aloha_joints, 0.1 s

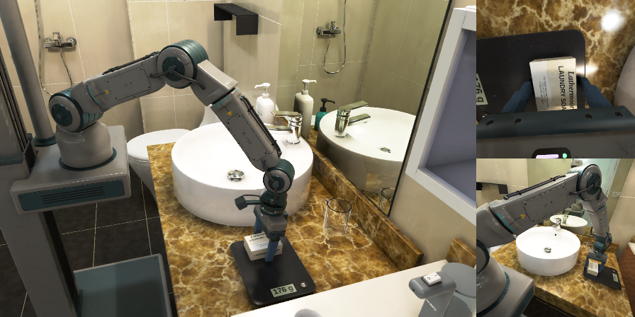R joints 37 59 -1 82 -5 45 -34, 502 -362 36, -13 0 -99, 0 100 0, 82. Torso joints 516. Camera 210 -1033 730, 26 82 -50, 95 -30 1
[0.644, 1.038, -0.018, 1.429, -0.092, 0.784, -0.585, 0.74, 0.516]

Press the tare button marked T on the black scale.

[0.644, 1.036, -0.018, 1.430, -0.092, 0.786, -0.586, 0.74, 0.516]
